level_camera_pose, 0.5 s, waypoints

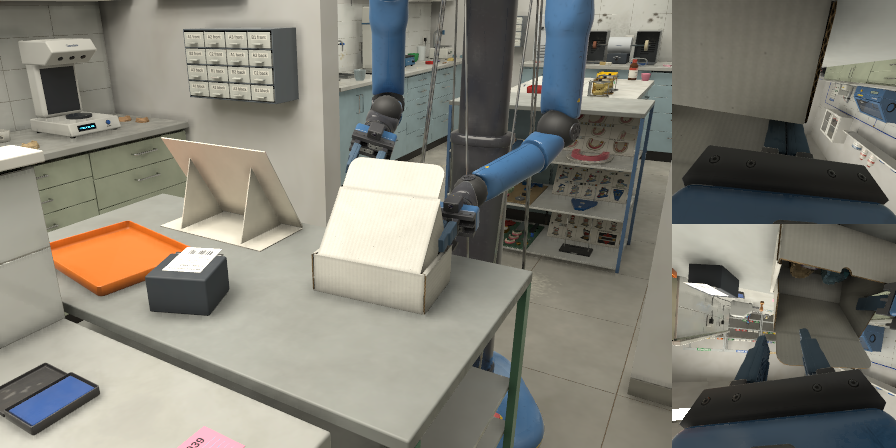R 49 322 1193, -30 41 -86, 94 27 -20, 44. L 188 423 1019, -46 17 -87, 89 0 -46, 6. Base. Camera 526, -1 35 94, 100 2 0
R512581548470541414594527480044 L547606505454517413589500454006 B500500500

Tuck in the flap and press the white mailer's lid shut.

R515560546482570431584547526044 L547606505454517413589500454000
